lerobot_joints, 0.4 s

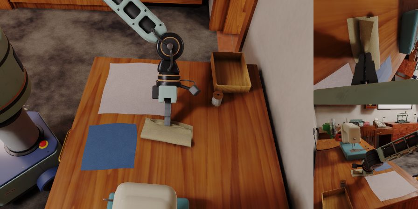R joints 32 77 -45 59 -1 48 4, 370 -671 1, -47 -51 -72, -54 -48 69, 2. Torso joints 59. Camera 96 -955 633, 39 47 -79, 76 -65 -1
{"j1.pos": 31.5, "j2.pos": 77.4, "j3.pos": -44.6, "j4.pos": 58.5, "j5.pos": -0.7, "j6.pos": 48.3, "j7.pos": 4.1, "grip.pos": 2, "t1.pos": 58.6}

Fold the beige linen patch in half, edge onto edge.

{"j1.pos": 31.7, "j2.pos": 77.6, "j3.pos": -44.8, "j4.pos": 55.8, "j5.pos": -0.8, "j6.pos": 52.4, "j7.pos": 4.6, "grip.pos": 4, "t1.pos": 58.6}
